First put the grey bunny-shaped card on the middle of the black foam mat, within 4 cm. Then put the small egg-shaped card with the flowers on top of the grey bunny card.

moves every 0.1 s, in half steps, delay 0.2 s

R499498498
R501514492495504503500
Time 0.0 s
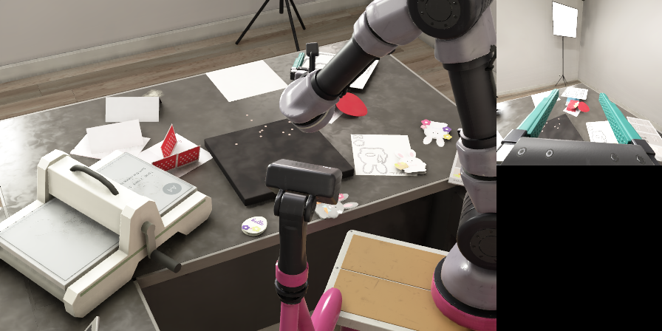C537 R538694610521513597598501478080e574613508

R504540485487512509500
R505566477477520516500
R508586470470524524500
R509596464467528526500
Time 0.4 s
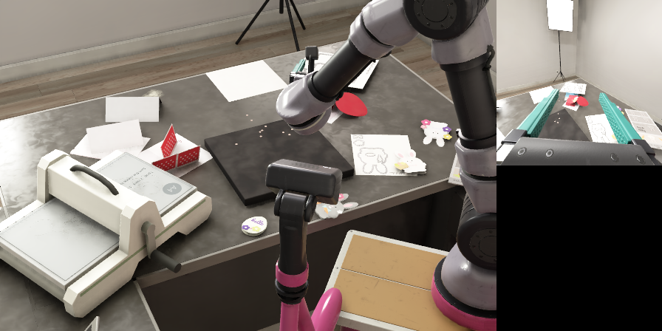C537 R539700608526520594596504473080e573613509

R512600465466530524500
R509602464464528525500
R509600464465528527500
R509600464465528527500
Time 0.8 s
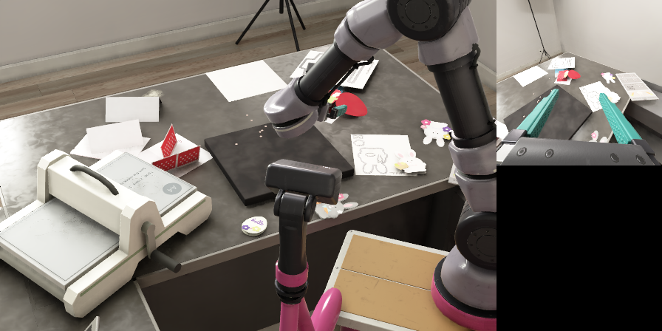C537 R541721601538546580587512452080e567616513

R510602466465530527500
R511602468464530525500
R510602469464528525500
R506600471465528527500
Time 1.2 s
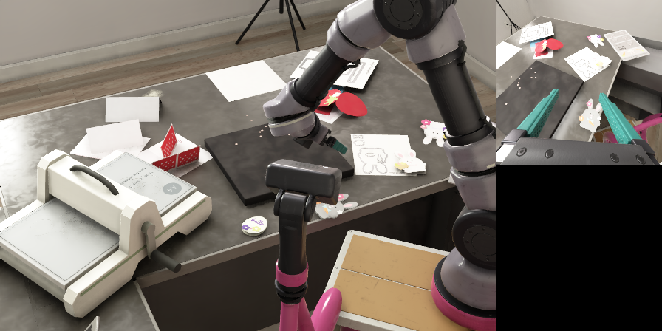C537 R543743594541572556572513431080e564620521

R506596474465528527500e501528568
R506580481468526525500e509526565
R504558488473522521500
R501532494483514514500
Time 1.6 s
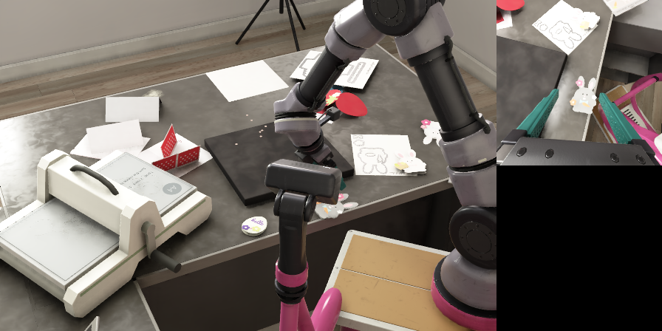C537 R544765589535589528554505416080e562625535

R500512497
R500502497497500502500
hold
hold
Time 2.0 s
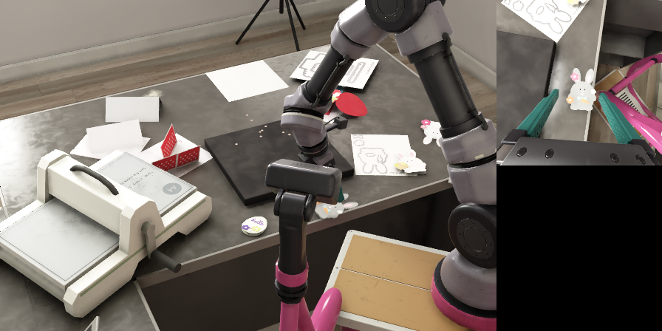C537 R545771588530594516546500411080e565629543

hold
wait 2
R501496494
hold
hold
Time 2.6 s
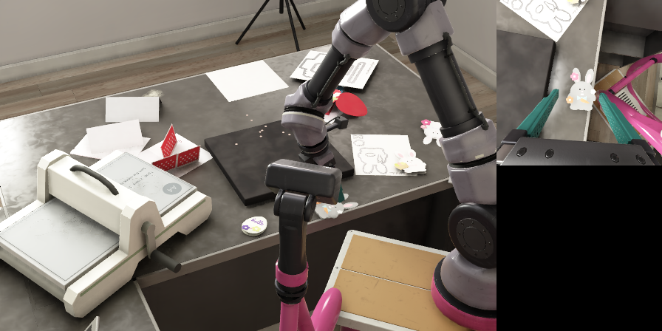C537 R545771588529594515547500411080e565629544

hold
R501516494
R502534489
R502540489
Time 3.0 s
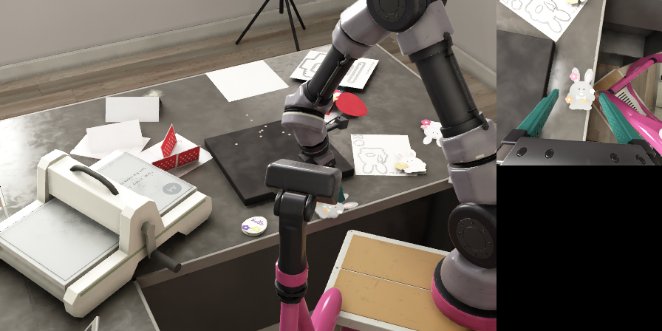C537 R545771587529594515547500412080e565628543

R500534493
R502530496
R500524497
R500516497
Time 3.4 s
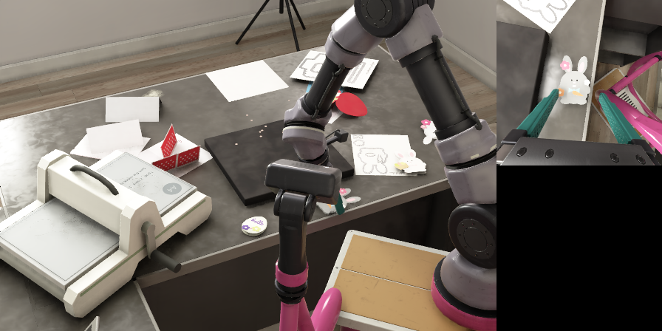C537 R545779586529594515547500412080e561632546

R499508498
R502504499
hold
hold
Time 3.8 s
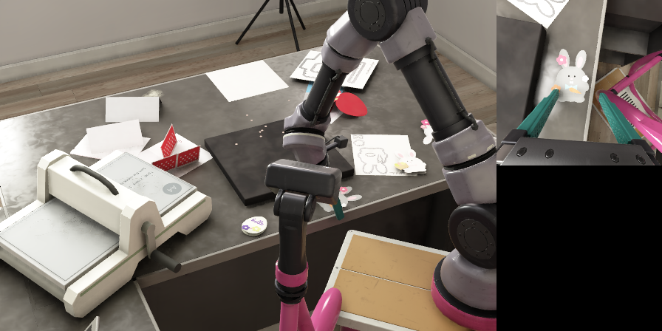C537 R545783585529594515546500411080e558635548

R502488499
R502478499
R505476507494498509500
R506484515488498521500
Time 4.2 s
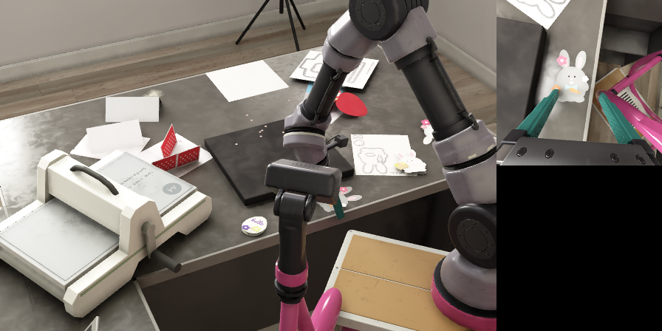C537 R545781586529594515547500412080e559634547

R511492522484498526500
R511498522485496528500
R509502520485496528500
R509506516487496526500
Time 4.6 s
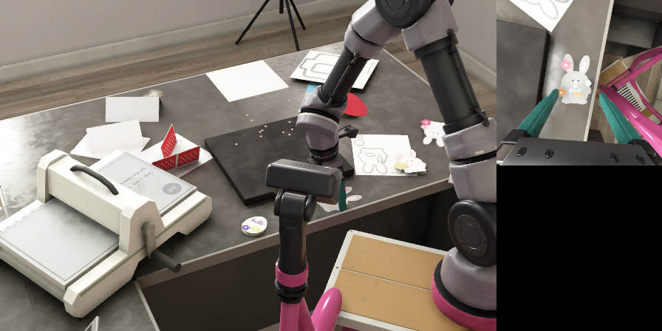C537 R546779589515599508548499412080e570631552

R504514509491498519500
R501520502
R498518497
R499510498
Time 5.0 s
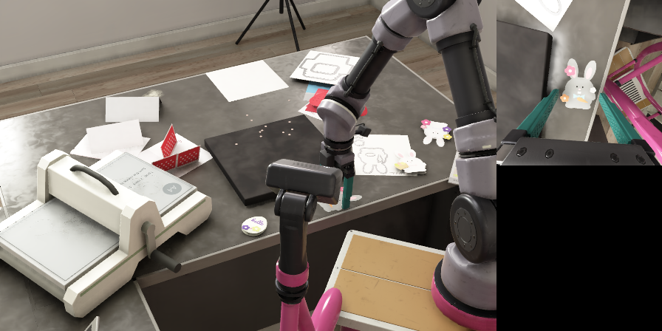C537 R548781592500600500550500414080e586633561

hold
hold
R500498497
hold
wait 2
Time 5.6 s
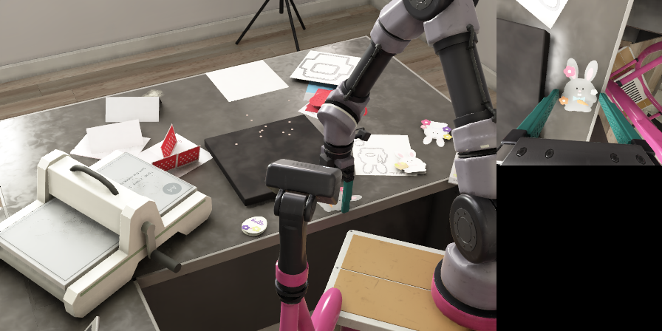C537 R548783592500600500550500413080e585635563

R500498500500500500489
hold
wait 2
R500496497
R500486497
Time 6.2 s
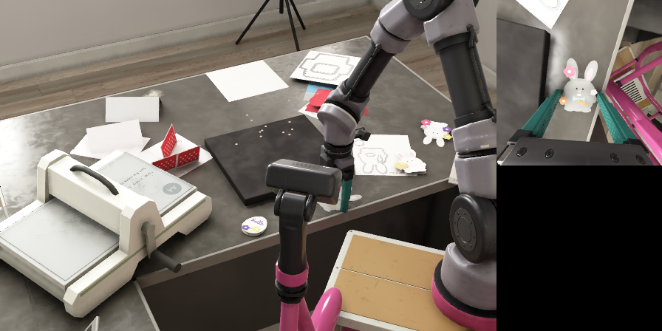C537 R548783592500600500550500413071e585635563

R499472498
R499452498500500500497
R499442498
R500460497
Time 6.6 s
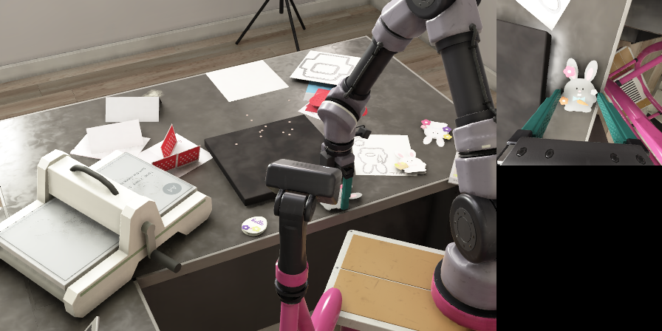C537 R548781592500600500550500413072e586633562

R500484497
hold
hold
R488492514502492499500
